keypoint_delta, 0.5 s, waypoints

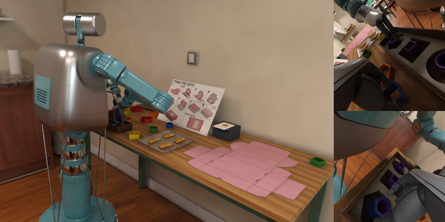R -266 516 1517, 1 100 0, -72 0 69, 35, tips 15 12 124, 16 82 125, 7 43 74. L -304 522 1715, 0 100 0, -62 -1 79, 20, tips 15 -22 124, 15 -69 125, 6 -44 66. Base. Camera 562, 1 28 96, 100 -4 0

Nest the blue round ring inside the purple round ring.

R584474520501500502497500498t500500500i500499500m500500500 L486460438508500486493499513t501486497i502513497m500499497 B500500500
